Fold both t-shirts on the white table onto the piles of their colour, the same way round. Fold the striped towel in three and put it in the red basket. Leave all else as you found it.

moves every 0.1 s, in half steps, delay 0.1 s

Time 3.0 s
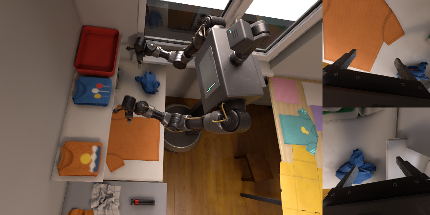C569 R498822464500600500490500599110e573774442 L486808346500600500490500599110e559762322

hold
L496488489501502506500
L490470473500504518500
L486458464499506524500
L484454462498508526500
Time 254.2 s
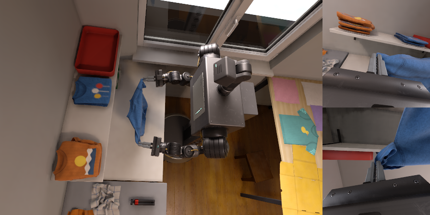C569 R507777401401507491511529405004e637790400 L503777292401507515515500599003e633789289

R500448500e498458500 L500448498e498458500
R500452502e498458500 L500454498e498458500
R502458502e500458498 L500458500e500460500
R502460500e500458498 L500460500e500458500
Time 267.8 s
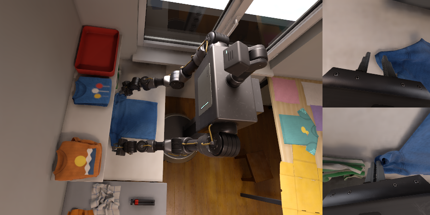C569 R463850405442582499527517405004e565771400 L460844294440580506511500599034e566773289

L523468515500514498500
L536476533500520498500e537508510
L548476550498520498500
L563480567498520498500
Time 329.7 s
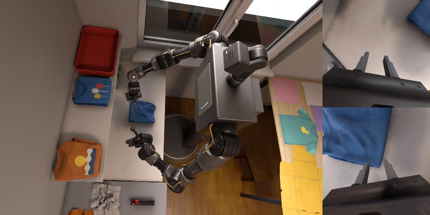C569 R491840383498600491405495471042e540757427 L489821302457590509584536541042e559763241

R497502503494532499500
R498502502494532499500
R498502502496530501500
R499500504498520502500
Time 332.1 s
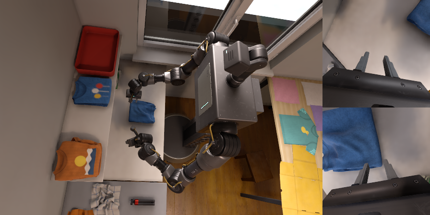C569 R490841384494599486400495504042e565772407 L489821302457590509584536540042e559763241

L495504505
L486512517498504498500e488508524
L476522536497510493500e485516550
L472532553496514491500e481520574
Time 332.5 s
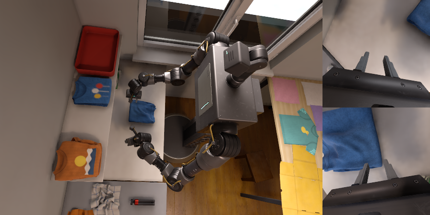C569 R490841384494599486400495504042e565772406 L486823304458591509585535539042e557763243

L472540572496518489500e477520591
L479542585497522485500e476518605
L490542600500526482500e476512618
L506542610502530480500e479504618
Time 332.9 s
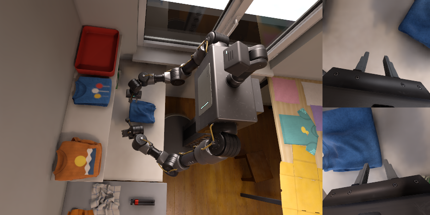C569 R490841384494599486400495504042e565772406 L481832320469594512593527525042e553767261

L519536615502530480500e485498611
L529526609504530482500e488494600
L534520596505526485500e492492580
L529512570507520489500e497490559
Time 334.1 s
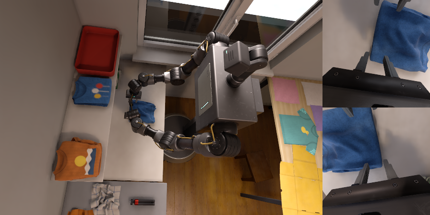C569 R490843384494599486400495504042e565772407 L489843351492597523600509496042e548766294

R490542500 L495540503
R492538500 L494538501
R496530499 L496532499
R498516500 L498518500
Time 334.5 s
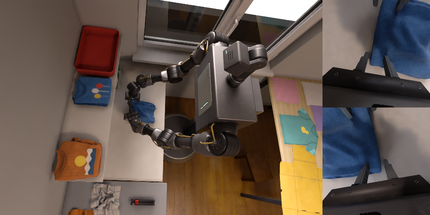C569 R488851384495599486400495504042e560770410 L487851352492597522600509496042e544763296

hold
hold
R498506500
hold
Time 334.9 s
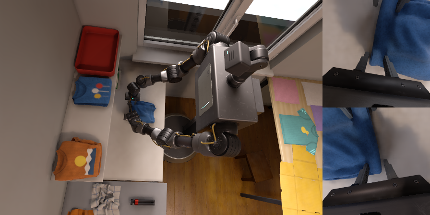C569 R488852384494599486400495504042e558770410 L487852352492597523600509496042e543762298

R500504500500500500490 L502506500500500500490
R502504500 L504506501
R504504499 L506506501
hold
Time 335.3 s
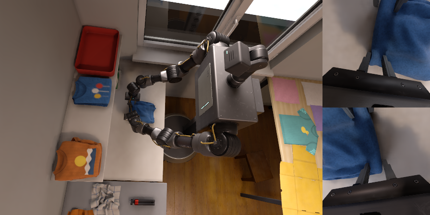C569 R488852384495599486400495504032e558770410 L488852352493597522600508496032e543762298

R502504500500500502497
R502504500500500502490
hold
R500504500500500500509
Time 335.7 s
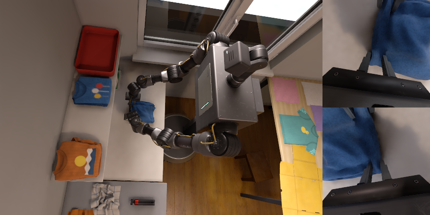C569 R489852384494599486400494504023e560770410 L488852352492597522600509496032e543762297

hold
hold
hold
hold
R504506501500500500490 L506504499502500500490
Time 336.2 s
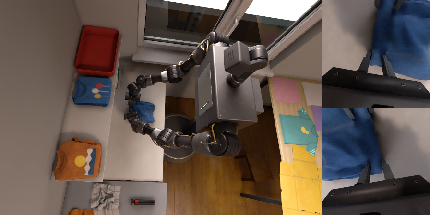C569 R488852384494599486400494504032e559770410 L488852352493597522600509496032e543762297

R508506500 L508506500
L506506499
R502504500500500500497
L500506500498500500497
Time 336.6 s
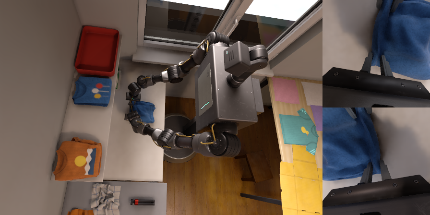C569 R489852383494599486400494504022e560770410 L489852352492597523600509496023e544763297

hold
hold
hold
R504504501500500500490 L504506499500500500490
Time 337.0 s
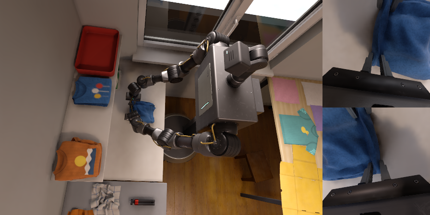C569 R489852383494599486400495503020e560770410 L489852352492597523600509496021e544763297

R506504501 L506506499
hold
R504506501
hold
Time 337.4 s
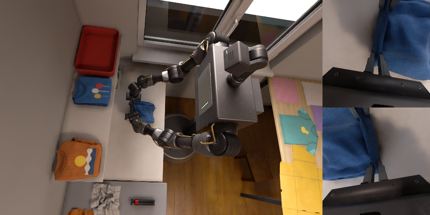C569 R490852383494599486400494503012e561771410 L489852352492597523600509496012e545763296

hold
R506506499500500498494 L507506497500500500494
R508506500500500498494 L509506498500500500494
R508504500500500500494 L509506498500500498495
hold
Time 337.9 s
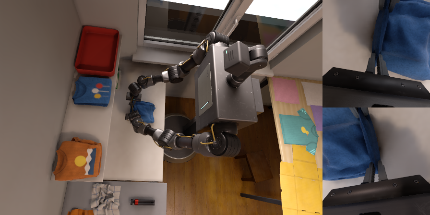C569 R490852383494599486400494503008e561771410 L490852352492597523599510496008e546764296

hold
hold
hold
hold
R503484503500502508500 L503486497501498506500
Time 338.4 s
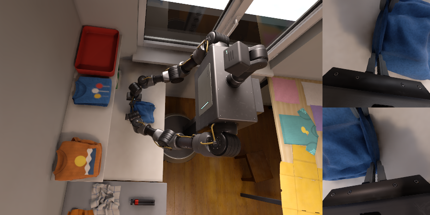C569 R490852383493599486400494503007e562771410 L490852352492597523600509496008e546764296

R503462503498502518500e559518509 L500464498503498515500
R504444501499502524500e569520511 L502444498504498519500
R504434499498502526500 L502432498506500518500
R504428499498502526500 L502430498506500518500
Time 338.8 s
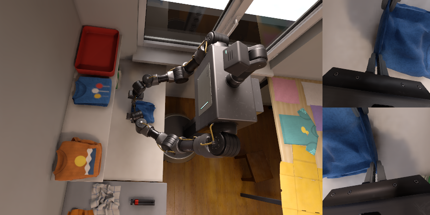C569 R491843384480597486402481505007e571774412 L490843352482595525598519497007e552768290

R504428501498502526500 L500430500506500520500
R504430501500500527500 L502432498505502522500
R508428500500498529500 L506428499507504524500
R515426499500496529500 L513426499508506526500
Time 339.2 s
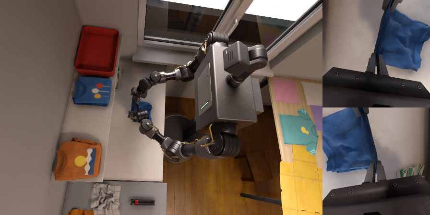C569 R492828384462591485408462505007e583776417 L490828352468590530594534497007e559772281

R516426500500496529500e544496551 L515424499508508526500
R515424499498498528500e538492558 L516424500506508526500
R513422499498498528500e527486563 L515424499506506526500
R508420500500496529500e519484562 L510420500509506525500e498490446
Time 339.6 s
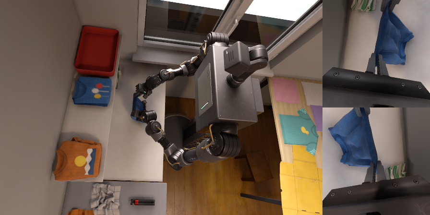C569 R495812383444581484417444504007e592775428 L493812352453581536586552495007e562772270

R504420499500496529500 L506420499509508525500e492490453
R500418500498498526500 L500416500508506526500e479484456
R496414501498498526500 L494414499506506528500e470480462
R487414501500498527500 L488414497504506528500
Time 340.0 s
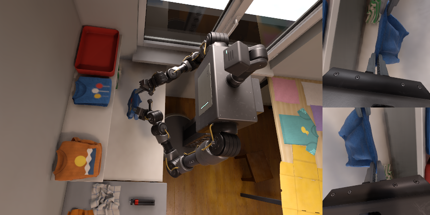C569 R495795383430569482430429502007e595773438 L494795352441569543574567495007e559770259

R484414500500498527500 L484412498504504526500
R482410500501498525500 L482410500506504526500
R479408501499498524500 L479410501506504528500
R477410503498500526500 L477410501506504528500
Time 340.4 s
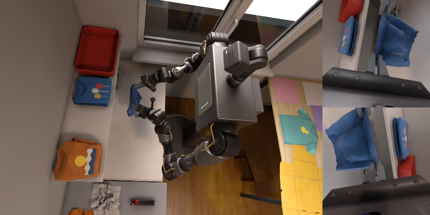C569 R492776383419555480444417501007e595773435 L491776352431555548560580495007e553766255

R475410503500500527500 L475410503504504526500
R475412501500498527500 L475412501504504526500
R475412501499498524500 L475412501506504526500
R477412503499500522500 L475412503505502524500
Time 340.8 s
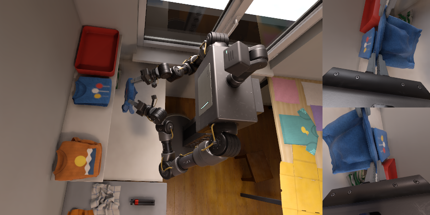C569 R487756384410538479461408501006e592775430 L486756352424539552543590496007e548764257

R476408505501502521500e465508447 L474408504501498523500
R476408505502504519500e459506429 L476406505500496520500
R474404506500504518500e451502419 L474406506502496519500
R472404508500504518500e446496422 L470404508501496521500
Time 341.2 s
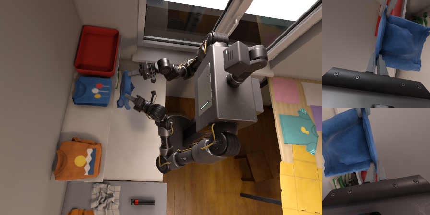C569 R482736385405525481475403501006e584776421 L481736353418526552529596498007e544764265

R469410509502504517500 L468410507501496521500
R465416509502504517500 L467418509502496519500
R463426508500504518500 L463426508502496519500
R461442508500504518500 L461440508502496519500
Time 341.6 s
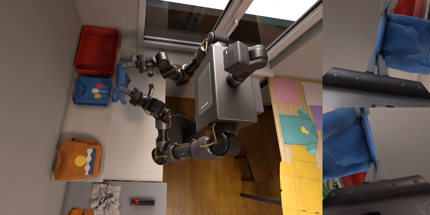C569 R475717386402513483487401501006e571774406 L474718355414513550515599499007e538761276

R463456508500504516500 L463456508500498518500
R476476505500502510500 L476478505499498512500
L492492500e490490492
Le493494494
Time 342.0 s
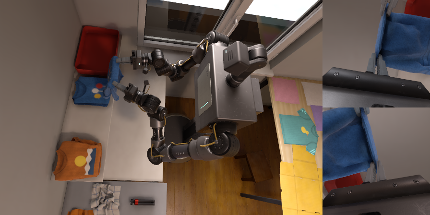C569 R468710388401504485496400501006e561771413 L467710356412504548504600499007e531756276

hold
hold
hold
hold
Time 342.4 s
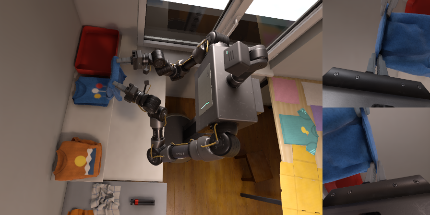C569 R469710387401503485496400501006e561771414 L467710356412504548504600500007e530755275

hold
hold
hold
hold
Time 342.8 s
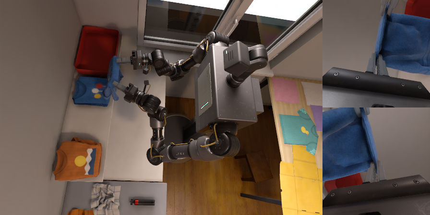C569 R469710387401503485496400501006e561771414 L467710356412504548504600500007e530755275

hold
hold
hold
hold
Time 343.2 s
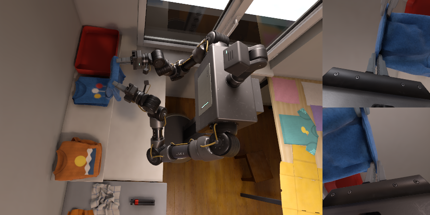C569 R468710387401504485496400501006e561771414 L467710356412504548504600500007e530755275

hold
hold
hold
hold
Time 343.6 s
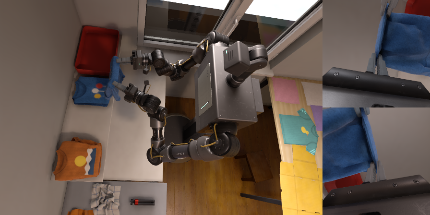C569 R469710387401504485496400501006e561771414 L467710356412504548504600500007e530755275

hold
hold
hold
hold
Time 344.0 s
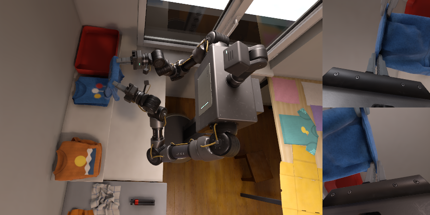C569 R469710387401504485496400501006e561771414 L467710356412504548504600500007e530755275

hold
hold
hold
hold
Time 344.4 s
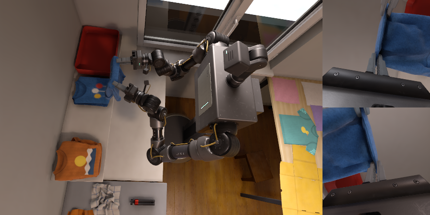C569 R468710387401504485496400501006e561771414 L467710356412504548504600500007e530755275

hold
hold
hold
hold
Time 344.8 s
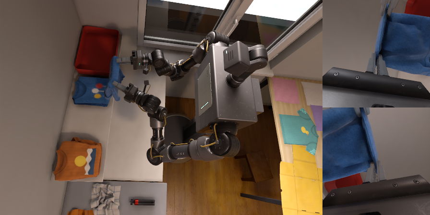C569 R468710387401504485496400501006e561771414 L467710356412504548504600500007e530755275

hold
hold
R469500501502502502500 L469500499500496502500
R436502502502504502500 L436502502502492502500
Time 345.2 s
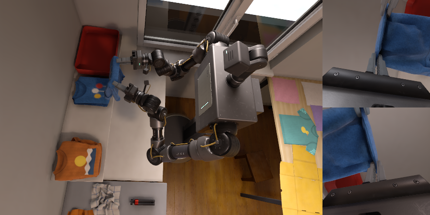C569 R468710387401503485497400501006e561771414 L467710356412504548504600500007e530755275

R411504505500504502500 L411506505502492502500
R401506504500504502500 L399506504500492502500
R397506503e441462534 L397506503500492502500
R399504504500502502500e442462520 L399504504500492502500
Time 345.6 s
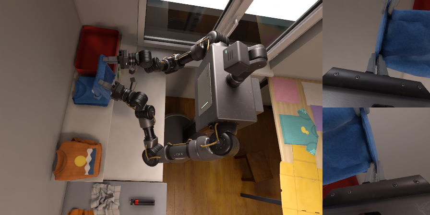C569 R448711388401502489498400500006e551765423 L447711357409502542502600500006e524749274

R405504505501504504500e450466503 L405504503499490504500
R411504503501504504500 L411504503499492504500
R416506501 L415506503500494502500
R418508502500502502500 L418508502502494502500
